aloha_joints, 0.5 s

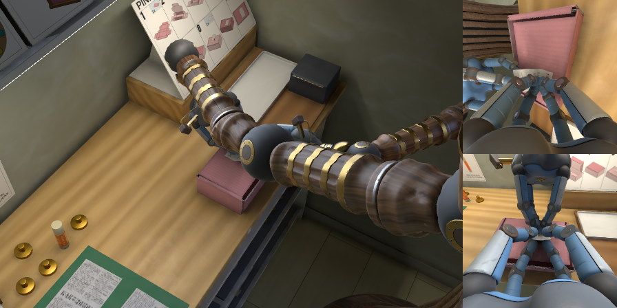R joints -85 -36 31 121 -45 -55 -151, 571 -100 904, 92 10 -37, -18 -73 -66, 20, tips 0 -19 178, 20 0 179, 0 20 179, -20 0 179. L joints -15 53 -31 36 45 -114 -98, 629 -91 886, -58 -1 -82, 57 72 -40, 0, tips 0 8 179, 10 -1 180, 0 -10 180, -9 -1 180. Torso joints 460. Base. Camera 171 737 1983, 32 -56 -77, -85 -53 4
[-0.268, 0.919, -0.546, 0.628, 0.783, -1.982, -1.703, 0.00, 0.000, 0.008, 0.179, 0.010, -0.001, 0.180, 0.000, -0.010, 0.180, -0.009, -0.001, 0.180, -1.482, -0.620, 0.549, 2.113, -0.794, -0.959, -2.638, 0.10, 0.000, -0.019, 0.178, 0.020, 0.000, 0.179, 0.000, 0.020, 0.179, -0.020, 0.000, 0.179, 0.460, 0.000, 0.000, 0.000]

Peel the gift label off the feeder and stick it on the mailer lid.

[-0.270, 0.916, -0.548, 0.622, 0.781, -1.971, -1.705, 0.00, 0.000, -0.016, 0.163, -0.026, 0.000, 0.153, 0.000, 0.028, 0.153, 0.027, 0.000, 0.153, -1.477, -0.624, 0.537, 2.116, -0.802, -0.963, -2.630, 0.10, 0.000, -0.020, 0.178, 0.019, 0.000, 0.178, 0.000, 0.021, 0.179, -0.020, 0.000, 0.179, 0.459, 0.000, 0.000, 0.000]
